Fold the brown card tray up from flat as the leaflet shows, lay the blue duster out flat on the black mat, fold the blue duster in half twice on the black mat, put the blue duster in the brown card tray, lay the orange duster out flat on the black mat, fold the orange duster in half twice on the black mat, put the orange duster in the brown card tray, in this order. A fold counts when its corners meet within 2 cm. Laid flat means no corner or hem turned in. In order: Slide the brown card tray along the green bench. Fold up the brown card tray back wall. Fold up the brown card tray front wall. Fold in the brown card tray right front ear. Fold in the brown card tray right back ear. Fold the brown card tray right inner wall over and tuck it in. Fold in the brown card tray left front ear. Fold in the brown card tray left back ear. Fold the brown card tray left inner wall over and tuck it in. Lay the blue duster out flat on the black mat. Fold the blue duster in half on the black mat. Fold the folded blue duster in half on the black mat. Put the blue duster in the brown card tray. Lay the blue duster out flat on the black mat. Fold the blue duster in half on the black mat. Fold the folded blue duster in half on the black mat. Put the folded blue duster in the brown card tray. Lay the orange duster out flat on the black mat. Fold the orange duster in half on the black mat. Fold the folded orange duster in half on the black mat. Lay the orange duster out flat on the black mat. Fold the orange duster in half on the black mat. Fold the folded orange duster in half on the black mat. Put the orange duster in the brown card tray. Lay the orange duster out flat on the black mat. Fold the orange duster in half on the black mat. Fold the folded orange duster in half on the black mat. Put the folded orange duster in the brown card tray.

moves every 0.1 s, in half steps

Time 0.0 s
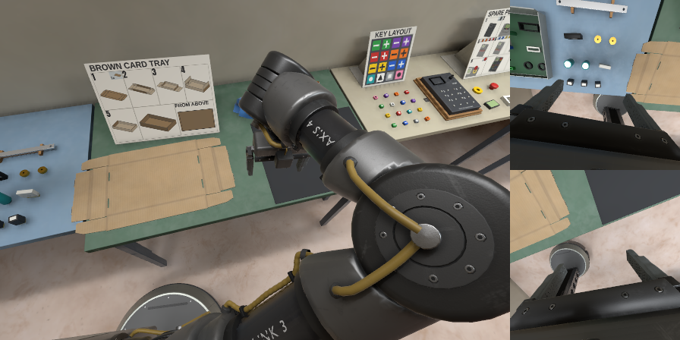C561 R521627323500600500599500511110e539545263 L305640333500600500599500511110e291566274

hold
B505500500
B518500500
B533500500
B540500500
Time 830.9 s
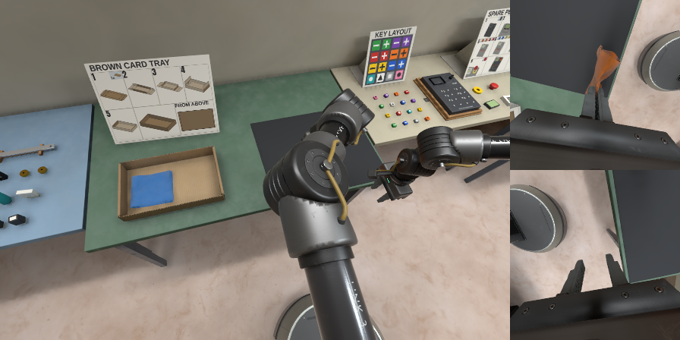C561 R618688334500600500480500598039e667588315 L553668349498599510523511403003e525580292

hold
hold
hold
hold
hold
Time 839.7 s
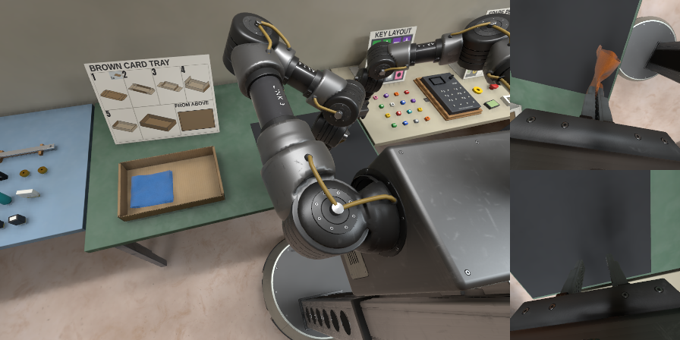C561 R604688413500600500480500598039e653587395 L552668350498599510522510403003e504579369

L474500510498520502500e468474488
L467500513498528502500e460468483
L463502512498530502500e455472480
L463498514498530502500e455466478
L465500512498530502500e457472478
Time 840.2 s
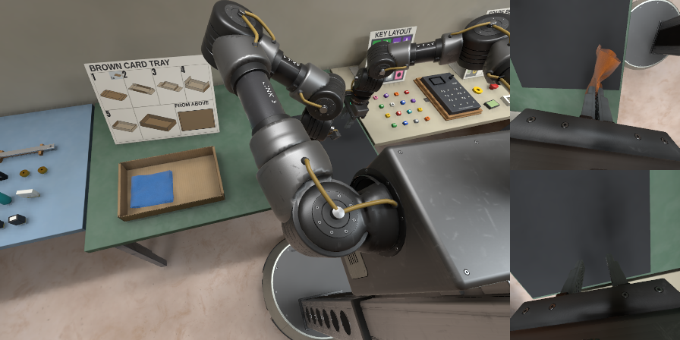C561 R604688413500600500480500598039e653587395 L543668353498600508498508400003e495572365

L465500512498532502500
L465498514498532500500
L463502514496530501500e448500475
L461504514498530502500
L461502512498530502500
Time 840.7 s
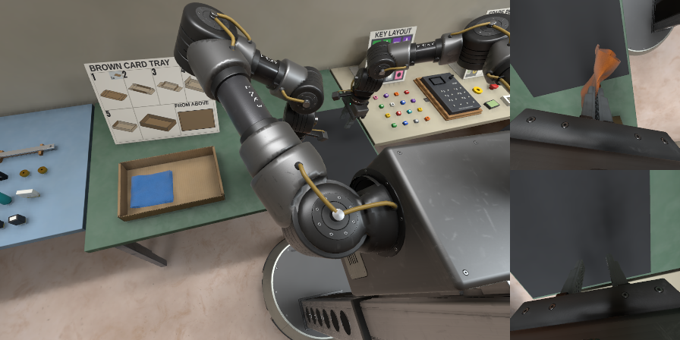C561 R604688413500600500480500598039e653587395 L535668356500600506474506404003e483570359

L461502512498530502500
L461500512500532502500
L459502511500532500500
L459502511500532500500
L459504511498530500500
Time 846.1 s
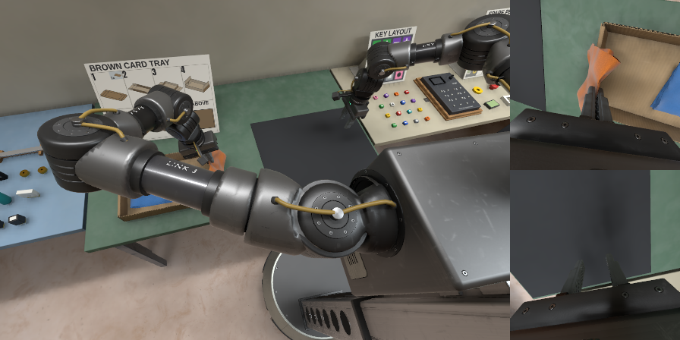C561 R604688413500600500480500598039e653587395 L472680359523597505405523479003e439582304

L471516493501500494500
L473518493503500494500
L475518494503500494500
L475520494501500494500
L474520496501500494500
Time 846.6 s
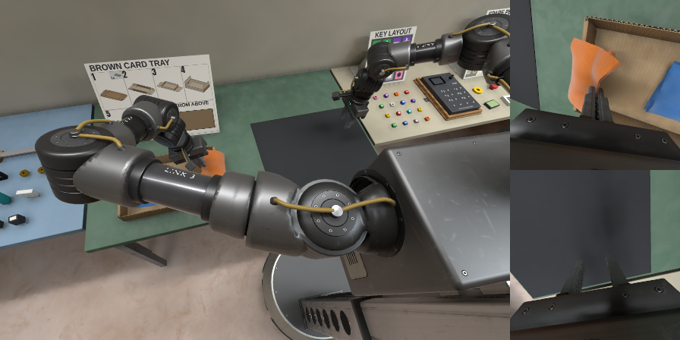C561 R604688413500600500480500598039e653587395 L465684358527596507406528480003e438585301

L475522494501500496500
L475520494503500496500
L475520494503500496500
L479516494
L484512497500500498500
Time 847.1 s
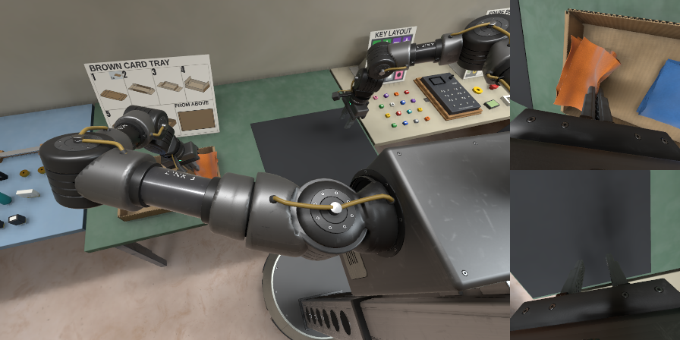C561 R604688413500600500480500598039e653587395 L459689356531595508407532480003e438587299

L492506499
hold
hold
hold
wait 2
L496502499
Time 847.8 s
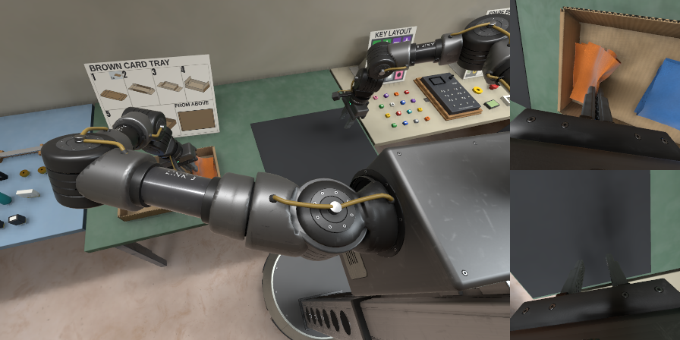C561 R604688413500600500480500598039e653587395 L458690356532595508408533480003e438587300

L492506497
L485512495500500502500
L481514495499500504500
L479518494499500506500
L479518494499500508500
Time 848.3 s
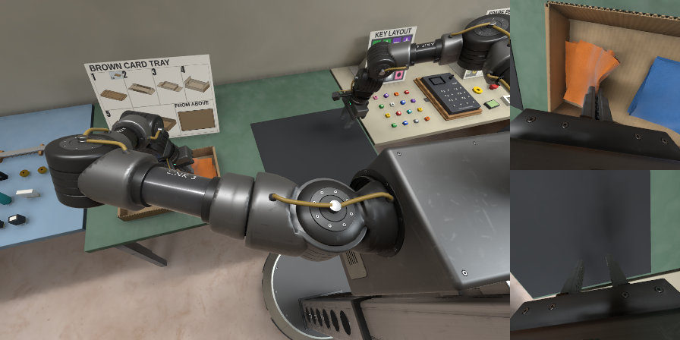C561 R604688413500600500480500598039e653587395 L453694355529595507407530480003e438588300

L479518494499500508500
L478518496499500508500
L478520496499500508500
L479520494498500510500
L481520495498500510500
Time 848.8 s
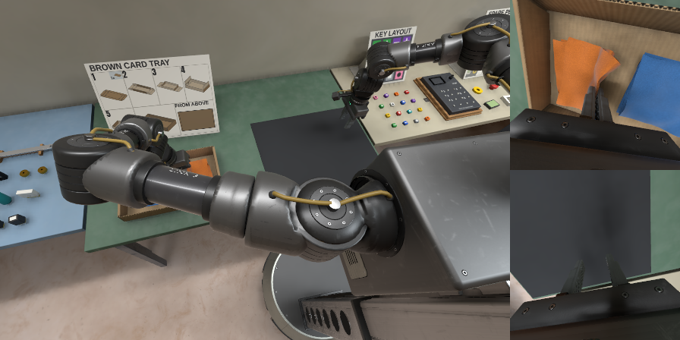C561 R604688413500600500480500598039e653587395 L448698354522597506405523479003e439590302

L481520495498500510500
L485518495497500508500
L489516496497500506500
L494512497499502504500
L496508497
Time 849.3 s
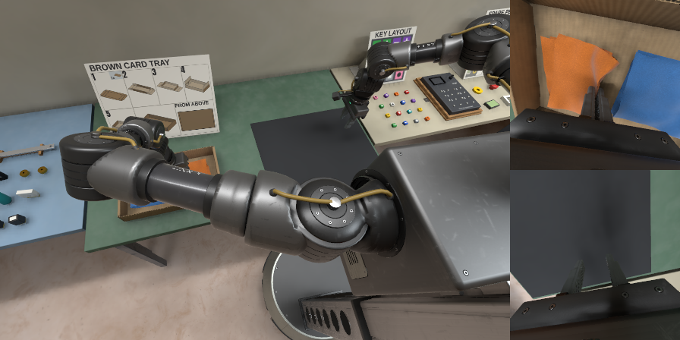C561 R604688413500600500480500598039e653587395 L445701353518598504404518479004e440591304

L498504498500500502500
L498504498
hold
L496506497500500502514
L492506497499500504505
L489506496499500508512
L487504496498500510500
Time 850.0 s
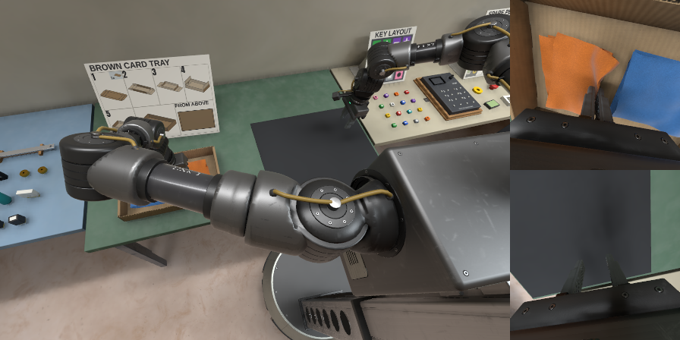C561 R604688413500600500480500598039e653587395 L444701353516599504404516479004e440591304

L487502496496500511516
L485500495496500513500
L484498497498500514500
L486492498498500514500
L490486496498500510500e499500494
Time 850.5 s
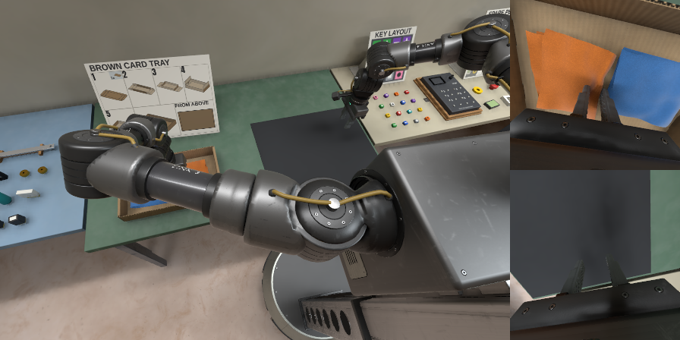C561 R604688413500600500480500598039e653587395 L440701352505600501402505479020e440590305

L494480497499500508500
L494474497499500506500
L500466500499500506500
L504466501
hold
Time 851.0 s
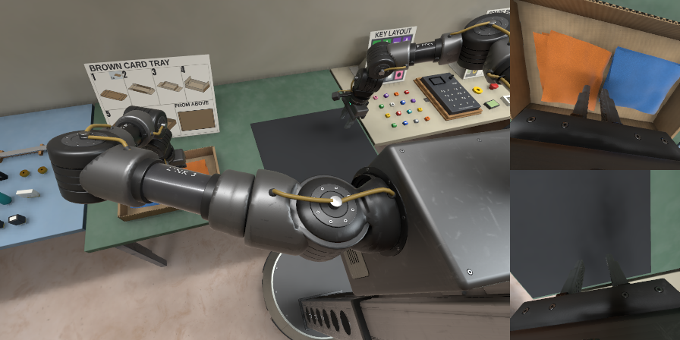C561 R604688413500600500480500598039e653587395 L440694352500600501402501479020e439588302

hold
hold
hold
L504498499498486500500
L509494497498470500505
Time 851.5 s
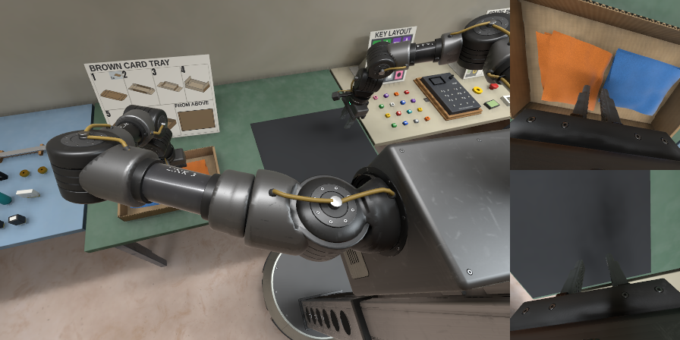C561 R604688413500600500480500598039e653587395 L440694352501600500403501476020e439588302

L513492498500460500500
L511492498500458500500
L511494498500458500497
L511496498500460500500
L513496498500460500500
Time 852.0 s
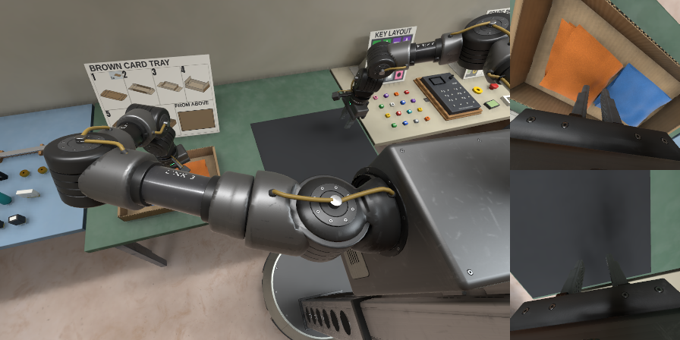C561 R604688413500600500480500598039e653587395 L443692351500600500417501444022e439588300

L513494496500458500500
L513494498500458500500
L511494496500458500500
L513496496500460500500
L513496496500460500503
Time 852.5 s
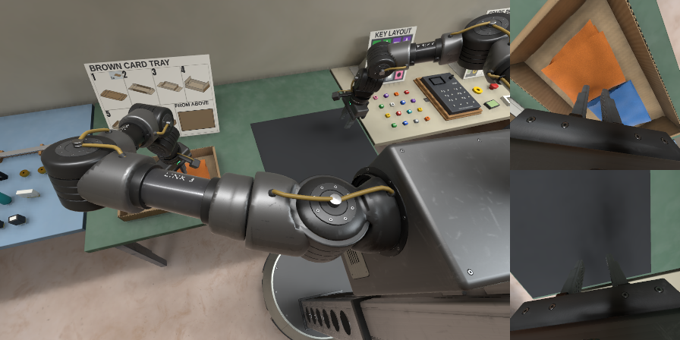C561 R604688413500600500480500598039e653587395 L446691350500600501445501416022e438589299

L513498498498460500500
L513498498498460500500
L513498498500460500500
L511498496500458500500
L511498496500458500500
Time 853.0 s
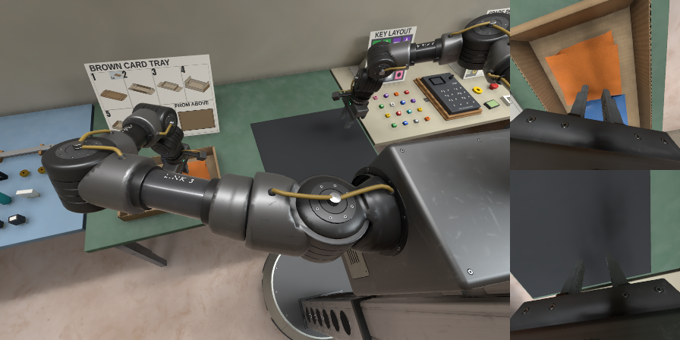C561 R604688413500600500480500598039e653587395 L449690350500600500478500402025e438589299

L513498498500460500500
L513500496500460500504
L513500496500460500500
L513500498500460500500
L513500498500460500500
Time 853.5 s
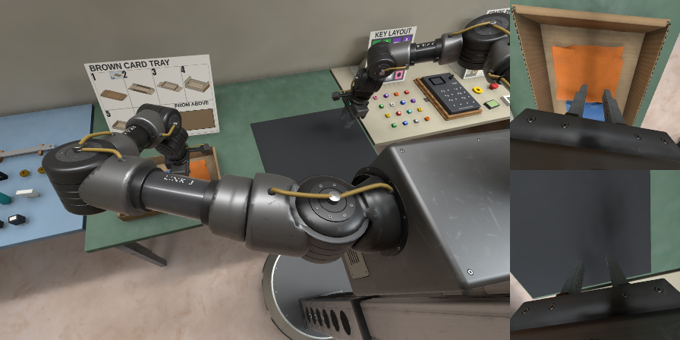C561 R604688413500600500480500598039e653587395 L452690349500600500513500401029e438590298

L513500496500458500500
L513500496500460500500e500496502
L513500498500460500500
L513500498500460500500
L513502496500458500500
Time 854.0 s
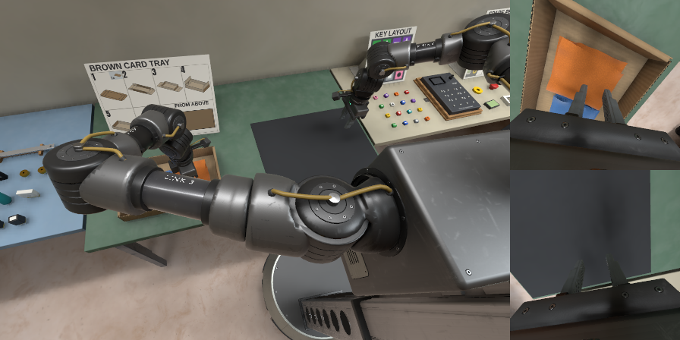C561 R604688413500600500480500598039e653587395 L455690348500600500543500410029e438590298

L513504496500458500500
L513504498500460500500
L513504498500460500500
L513504498500460502500
L513504498502458502500
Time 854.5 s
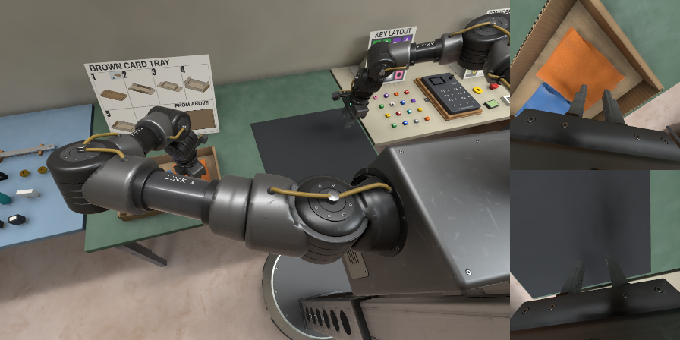C561 R604688413500600500480500598039e653587395 L458692348499600500574501433029e439592299

L513504498502460502500
L513504496500458500504
L513504496500458500500
L513506496500460502500e501500508
L513506498500460502497
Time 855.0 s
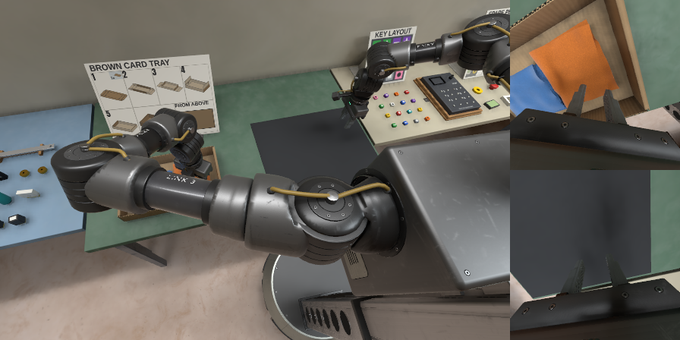C561 R604688413500600500480500598039e653587395 L461693347498600500592502460033e439593300

L513506498502460502500
L514504498502460500500
L515506496500458500500
L513506496500458500500
L511506496500460502500
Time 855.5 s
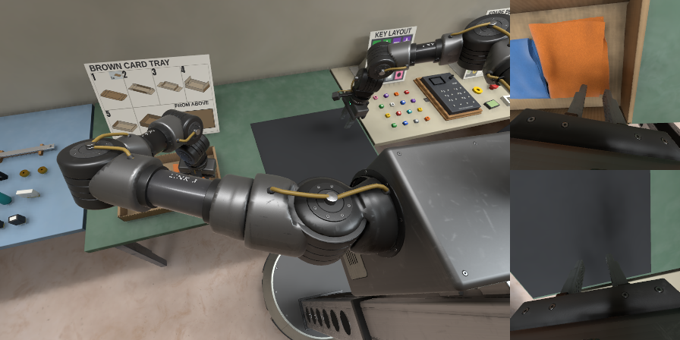C561 R604688413500600500480500598039e653587395 L464694346497600500600503498030e439594302

L511506496500460502500
L513504498500462502504
L509504497502474500500
hold
L500500498500498500500
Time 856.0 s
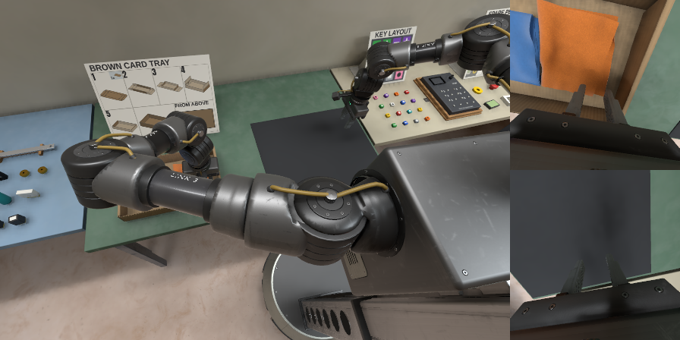C561 R604688413500600500480500598039e653587395 L466695346496600500598504520034e440596303

hold
hold
hold
L502500500500500500503
hold
L500500500500500500494
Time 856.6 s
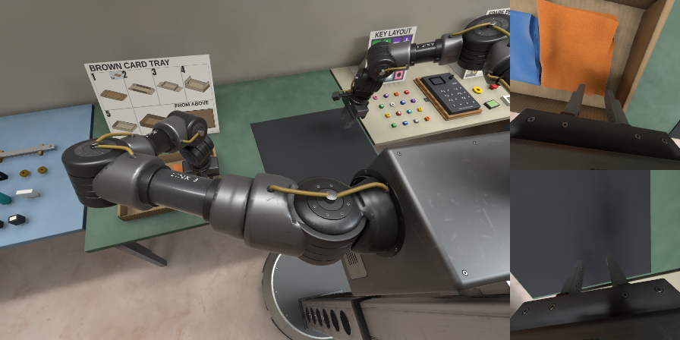C561 R604688413500600500480500598039e653587395 L466695346496600499598504520037e440596303

hold
L500500500500500500492
L502502498500496500500
L502504498500490500500
L503508496500484500500
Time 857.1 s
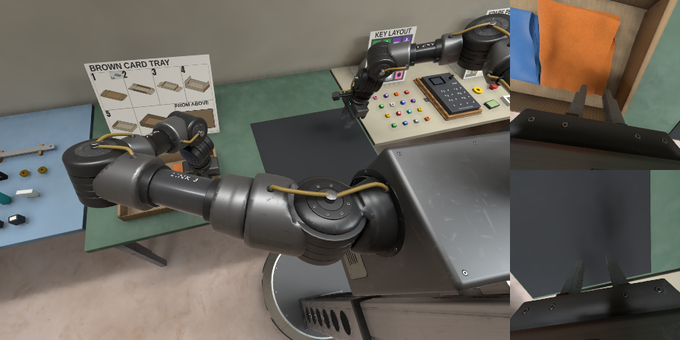C561 R604688413500600500480500598039e653587395 L467696346496600499597504522029e440596303

L505512495500480500500
L505516493500478500500
L505518493500478502500e503504507
L503520494500484502500
L502518498
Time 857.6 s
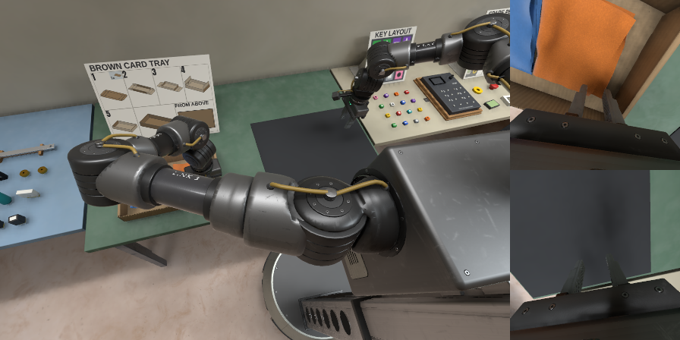C561 R604688413500600500480500598039e653587395 L467699344496600498593505538029e441597304

L500518498
L500516500
L500516500
L500514500
L500510500
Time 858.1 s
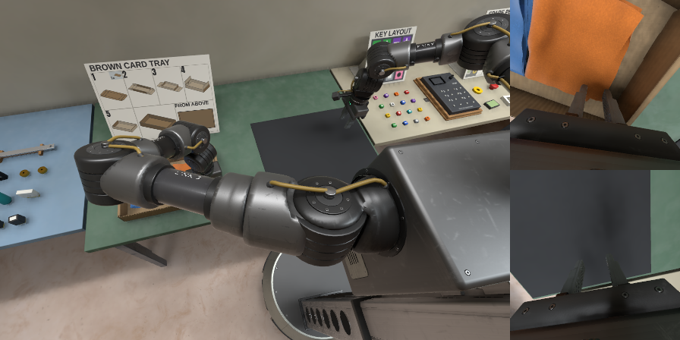C561 R604688413500600500480500598039e653587395 L468704344495600498592505539029e441600305

L502506500500500500496
L502508500
L504508501500500500495
hold
L504508501500500500496
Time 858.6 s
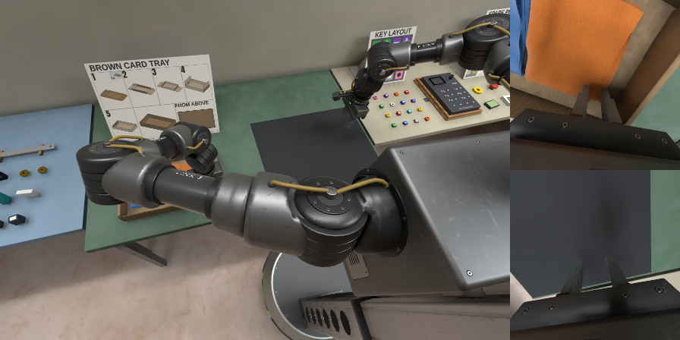C561 R604688413500600500480500598039e653587395 L468704344495600498592505539022e441600306

L504508503
L504506503498500502496
L506508503
L504508503500500502496
L506508503
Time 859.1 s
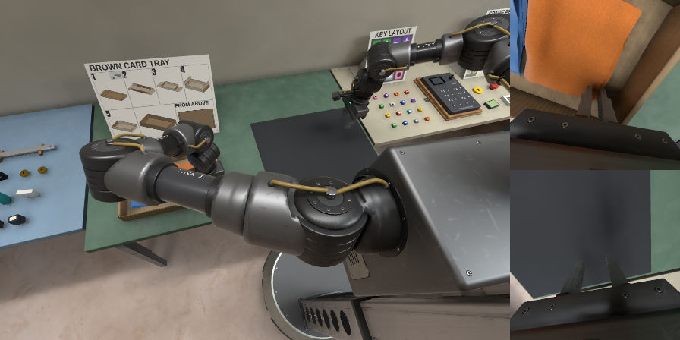C561 R604688413500600500480500598039e653587395 L469704345494600498592507539012e442600307

L504508501500500502500
hold
L502508500498500500497
hold
hold
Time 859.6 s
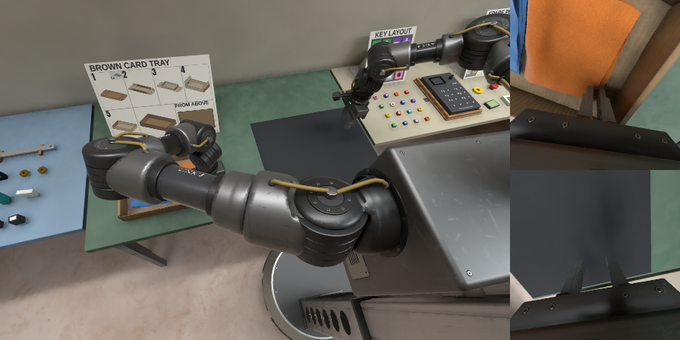C561 R604688413500600500480500598039e653587395 L470704345493600497592508539009e442601308

hold
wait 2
L500508500500500500505
hold
hold
L500508500500500498497
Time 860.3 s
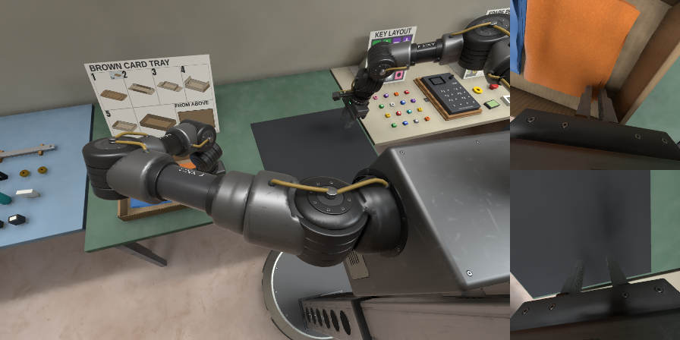C561 R604688413500600500480500598039e653587395 L470704345493600497592508539013e442601308

hold
hold
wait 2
L500502500
L500496500498500500504
L500488500
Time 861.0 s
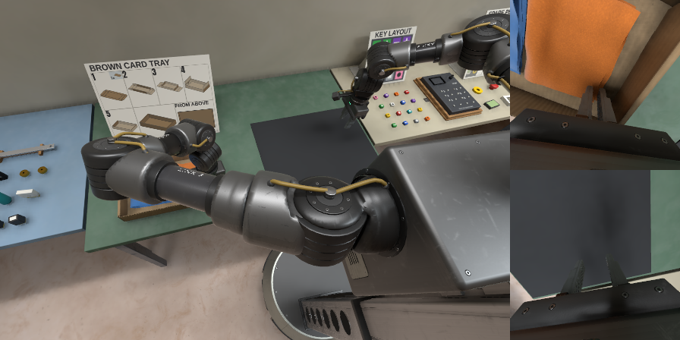C561 R604688413500600500480500598039e653587395 L470704345493600497592508539010e442600308

L500478502500500500513
L495470503
L490464509500502498509
L481460517503510492500
L475458526506516487500
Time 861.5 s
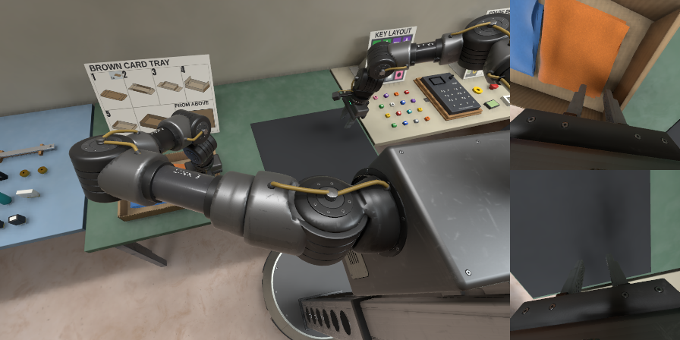C561 R604688413500600500480500598039e653587395 L467696348496600499593504535032e441597306

L478470521504514489500
hold
L500498502500502498500
L502500500
hold
